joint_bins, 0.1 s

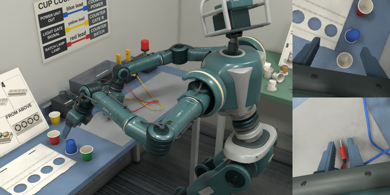R joints 87 -20 -96 45 94 -60 -7, 509 235 31, 13 38 -91, 94 -33 0, 24. L joints 100 99 -87 107 84 -75 17, 416 535 153, 49 8 -87, 16 -99 0, 80. Torso joints 314. Base. Camera -502 1324 940, 51 -71 -49, -82 -58 -2

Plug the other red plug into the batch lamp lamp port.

128 127 127 127 127 126 129 55 128 128 128 128 128 128 128 186 128 128 128 128
